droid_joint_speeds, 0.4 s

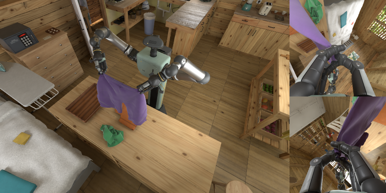R joints 153 46 -115 96 -43 38 -29, 582 -114 615, 49 65 -58, -73 -5 -68, 0, tips 0 -5 143, 23 -9 142, 0 11 150, -23 -7 142. L joints 153 57 -102 96 -66 33 -37, 555 221 631, 61 -54 -58, 72 7 69, 0, tips 0 -1 141, 23 10 141, 0 -14 151, -23 10 141. Torso joints 730. Base. Camera 1009 566 1312, -50 -34 -80, -58 81 2

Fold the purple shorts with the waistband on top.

[0.00, -0.05, 0.06, -0.05, -0.10, -0.04, -0.07, 1.00, 0.000, 0.000, 0.000, 0.000, 0.000, 0.000, 0.000, 0.000, 0.000, 0.000, 0.000, 0.000, 0.00, 0.02, -0.01, 0.06, 0.00, -0.06, -0.02, 1.00, 0.000, 0.000, 0.000, 0.000, 0.000, 0.000, 0.000, 0.000, 0.000, 0.000, 0.000, 0.000, -0.002, 0.000, 0.000, 0.000]
